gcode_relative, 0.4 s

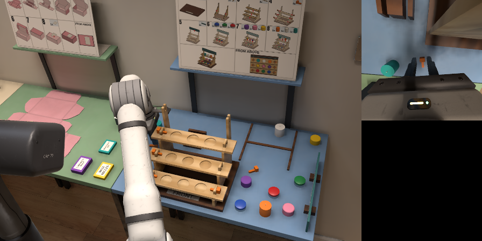R 684 20 46, -3 -13 -99, -97 23 0, 27. Base. Camera -417 -141 1090, 75 4 -66, -4 -99 -11

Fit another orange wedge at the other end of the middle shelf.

G91 G1 X-0.8 Y-0.2 Z-26.2 A0.0 B0.0 C0.5 S27.0
